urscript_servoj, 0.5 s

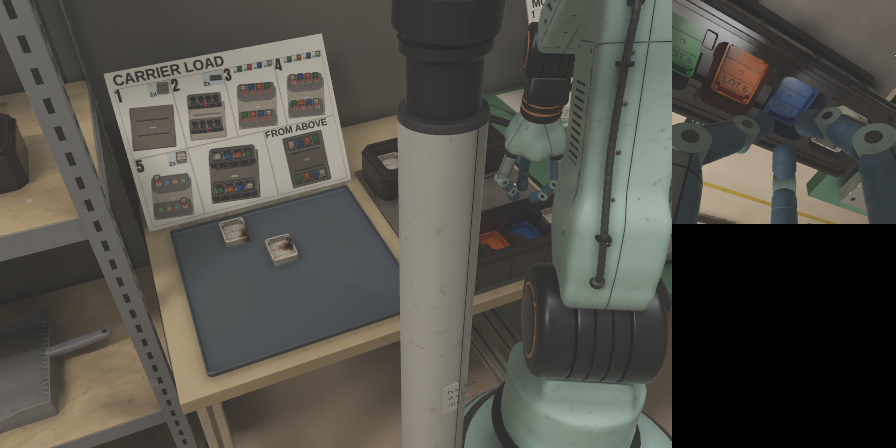R joints 30 6 126 3 40 59, 308 -188 137, 0 -4 -100, -1 -100 4, 19, tips 0 -17 146, 15 8 146, -15 9 146. Torso joints 280. Base. Camera -282 371 744, 70 -26 -67, -37 -93 -2
servoj([0.5179, 0.1052, 2.1980, 0.0508, 0.7021, 1.0318])
rq_move(221)
set_thumb([0.000, -0.017, 0.146])
set_index([0.015, 0.008, 0.146])
set_middle([-0.015, 0.009, 0.146])
set_torso([0.280])
set_base([0.000, 0.000, 0.0000])

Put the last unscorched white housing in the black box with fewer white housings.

servoj([0.4635, 0.0852, 2.2039, 0.0886, 0.7334, 1.0542])
rq_move(220)
set_thumb([0.000, -0.018, 0.146])
set_base([0.000, 0.000, -0.0001])
